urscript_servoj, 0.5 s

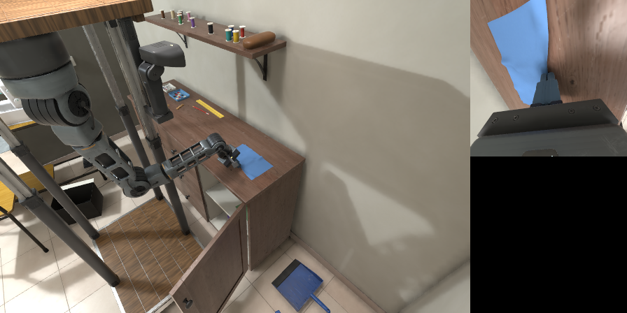R joints -131 8 52 99 -1 -76 -103, 357 537 819, 1 48 -88, 0 -88 -48, 2. Torso joints 484. Camera 1036 9 1650, -59 45 -67, 64 76 -5
servoj([-2.2784, 0.1411, 0.9143, 1.7274, -0.0162, -1.3212, -1.7981])
rq_move(250)
set_torso([0.484])

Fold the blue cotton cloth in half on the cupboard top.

servoj([-2.3228, 0.0175, 0.8879, 1.7814, 0.0693, -1.1692, -1.7200])
rq_move(255)
